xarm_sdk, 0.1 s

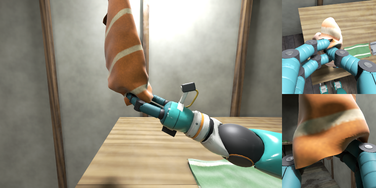R 448 22 1074, 33 88 35, 94 -34 0, 0, tips 0 -5 143, 12 6 145, -12 7 146. L 471 80 1440, 55 -24 -80, -26 -96 11, 0, tips 0 4 143, 12 -7 145, -12 0 143. Base. Head 0 6. Camera 200 0 1107, 99 0 -11, 0 -100 0
right.set_servo_cartesian([448.3, 22.5, 1073.8, -0.8, -69.7, -109.4])
right.set_gripper_position(0)
right.move_thumb(0.0, -4.8, 143.3)
right.move_index(11.5, 6.5, 145.2)
right.move_middle(-11.5, 6.6, 145.9)
left.set_servo_cartesian([471.3, 79.6, 1440.1, 172.0, -35.9, -10.5])
left.set_gripper_position(0)
left.move_thumb(0.0, 4.4, 142.6)
left.move_index(11.5, -6.8, 145.3)
left.move_middle(-11.5, -0.4, 143.1)
base.move(0.0, 0.0, 0.0)
head.move(-0.1, 6.1)

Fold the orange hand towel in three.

right.set_servo_cartesian([453.3, 18.8, 1079.9, 23.0, -73.4, -133.5])
right.move_thumb(0.0, 3.2, 139.3)
right.move_index(11.5, -0.4, 142.2)
right.move_middle(-11.5, -1.6, 142.5)
left.set_servo_cartesian([471.5, 91.3, 1433.3, 171.1, -37.5, -11.5])
left.move_thumb(0.0, -5.3, 137.4)
left.move_index(11.5, 3.2, 140.8)
left.move_middle(-11.5, 3.7, 141.0)
base.move(-0.2, 0.0, 0.0)
head.move(-0.1, 6.2)
